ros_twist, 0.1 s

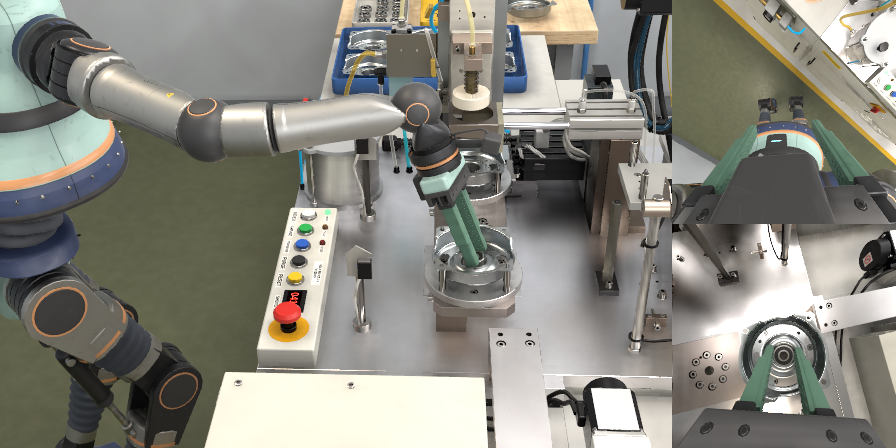R 330 -800 129, 16 -35 -92, -89 -46 2, 29. L 282 -39 381, 0 0 -100, 0 -100 0, 80. Camera -500 -1557 926, 51 66 -55, 77 -64 -5

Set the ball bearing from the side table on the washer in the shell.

right_twist: {linear: {x: -0.001, y: -0.001, z: -0.003}, angular: {x: 0.00, y: 0.00, z: 0.00}}
right_gripper: {position: 0.040}
left_twist: {linear: {x: 0.000, y: 0.000, z: 0.000}, angular: {x: 0.00, y: 0.00, z: 0.00}}
left_gripper: {position: 0.080}
